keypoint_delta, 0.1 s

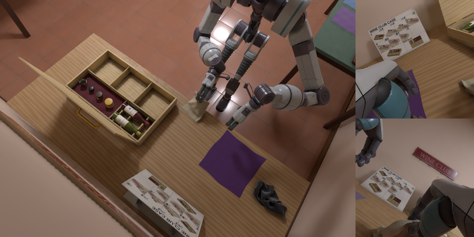R 246 1278 697, -39 68 -62, -36 -73 -57, 0, tips 22 46 154, 31 65 155, 5 64 155. L 419 1224 532, -11 99 8, 61 0 80, 50, tips 21 -23 153, 30 -93 155, 6 -93 154. Base. Camera 2197, 7 91 40, 100 -8 0

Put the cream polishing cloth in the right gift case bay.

R489471486509514513507516511t501517494i498488496m501495497 L500500500497500496502500503t500500500i500500500m500500500 B500500500
